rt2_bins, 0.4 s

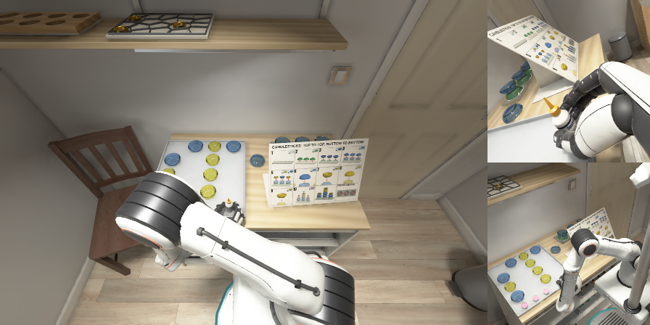R 409 219 52, 89 -16 -42, -18 -98 1, 28, tips 22 40 177, 33 89 178, 9 90 178, -14 59 83, -31 58 76. Base. Head 0 50. Camera 17 159 828, 64 0 -77, 0 -100 0

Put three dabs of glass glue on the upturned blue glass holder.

0 128 128 128 128 128 128 194 128 122 129 128 131 128 128 131 129 128 128 128 128 128 128 128 128 128 128 128
